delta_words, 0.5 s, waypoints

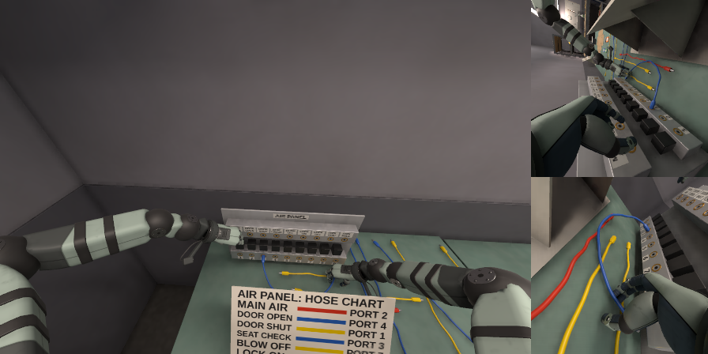R 286 760 341, 3 100 7, -90 0 43, 30, tips 13 19 105, 20 61 105, 5 61 105, -8 34 56. L -110 543 378, 5 86 50, -99 0 10, 16, tips 12 -19 104, 13 -60 106, 5 -36 62, -9 -34 55. Base. Camera 1595, 0 58 82, 100 0 0

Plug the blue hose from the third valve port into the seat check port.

R right 1 close 1t500500500i499500501r500500500 L right 0 close 1t500499500i500500500m500500500r500500500 B500500500
